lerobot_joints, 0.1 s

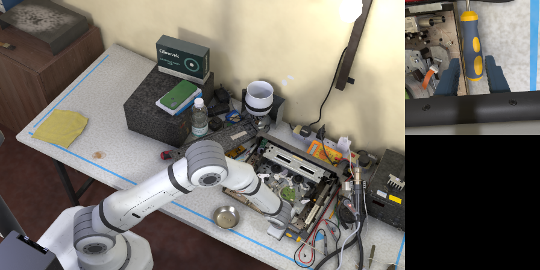R joints 51 48 101 39 19 10, 471 -444 43, 32 -8 -94, -94 11 -33, 33. Torso joints 483. Camera -328 -577 1476, 56 32 -77, 48 -88 -1
{"j1.pos": 51.5, "j2.pos": 47.9, "j3.pos": 101.4, "j4.pos": 38.9, "j5.pos": 19.0, "j6.pos": 9.6, "grip.pos": 30, "t1.pos": 482.5}

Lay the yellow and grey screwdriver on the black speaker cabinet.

{"j1.pos": 51.1, "j2.pos": 50.0, "j3.pos": 100.2, "j4.pos": 40.6, "j5.pos": 18.0, "j6.pos": 8.4, "grip.pos": 30, "t1.pos": 482.6}
